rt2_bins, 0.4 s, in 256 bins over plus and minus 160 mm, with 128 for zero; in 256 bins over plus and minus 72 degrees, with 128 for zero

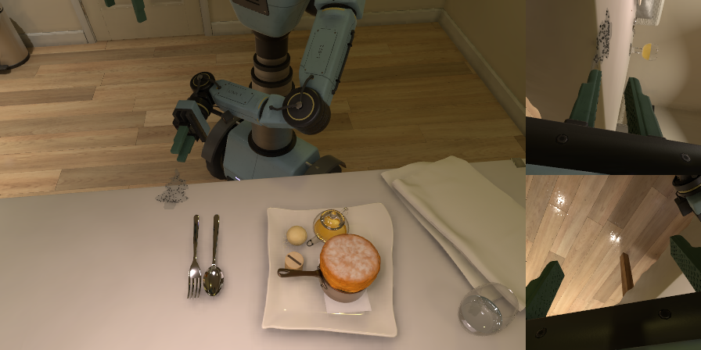R 399 -105 284, 0 0 -100, 0 100 0, 110. L 498 122 32, 88 43 -18, 23 -7 97, 26. Camera 825 687 684, -47 -43 -77, -65 76 -2

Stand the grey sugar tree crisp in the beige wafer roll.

0 128 128 128 128 128 128 0 133 131 108 122 108 145 207
